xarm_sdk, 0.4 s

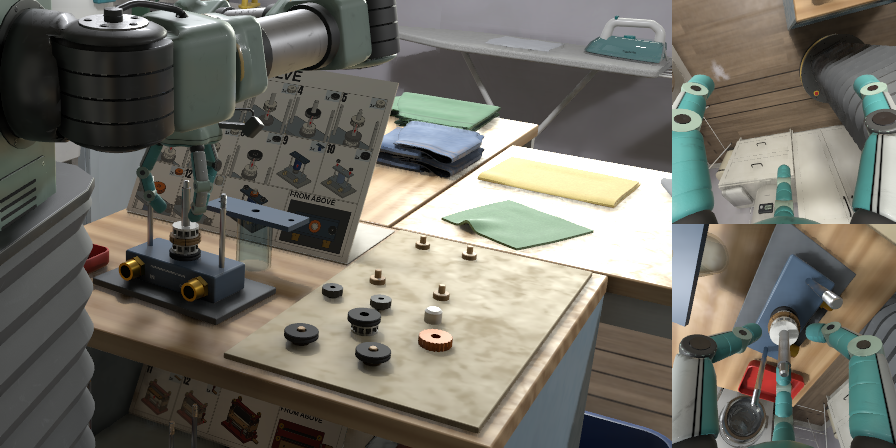R 516 -139 989, 0 0 -100, -92 38 0, 52, tips 0 -34 147, 29 17 147, -30 17 147. L 360 276 1176, 0 0 -100, 0 -100 0, 142, tips 0 82 147, 71 -41 147, -71 -41 147. Base. Camera -762 -519 1429, 94 12 -33, 15 -99 7
right.set_servo_cartesian([516.2, -138.6, 989.0, -179.9, 0.0, -112.4])
right.set_gripper_position(313)
right.move_thumb(0.0, -34.4, 146.5)
right.move_index(29.3, 17.3, 146.6)
right.move_middle(-29.7, 16.8, 146.9)
left.set_servo_cartesian([360.0, 275.7, 1175.7, 179.9, 0.1, 0.0])
left.set_gripper_position(850)
left.move_thumb(0.0, 82.0, 146.6)
left.move_index(71.1, -41.0, 146.5)
left.move_middle(-71.1, -41.0, 146.5)
base.move(0.0, 0.0, 0.0)

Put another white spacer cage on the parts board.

right.set_servo_cartesian([516.1, -139.7, 983.1, -179.9, 0.0, -112.4])
right.set_gripper_position(307)
right.move_thumb(0.0, -33.4, 146.5)
right.move_index(28.7, 17.2, 146.6)
right.move_middle(-28.7, 16.3, 146.9)
left.set_servo_cartesian([359.9, 275.5, 1175.8, 179.9, 0.1, 0.0])
base.move(0.1, 0.2, 0.0)
